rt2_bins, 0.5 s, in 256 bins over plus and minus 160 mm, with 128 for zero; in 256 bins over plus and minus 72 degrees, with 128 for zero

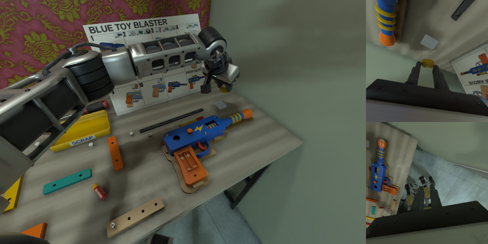R 322 -269 287, 0 0 -100, -26 -97 0, 15. L 622 -32 85, 48 -31 -82, 55 83 1, 30. Base. Head 12 45. Camera 119 17 381, 69 15 -71, 21 -98 0

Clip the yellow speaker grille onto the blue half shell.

0 128 128 128 128 128 128 219 72 159 132 128 127 98 205 128 128 128 128 128
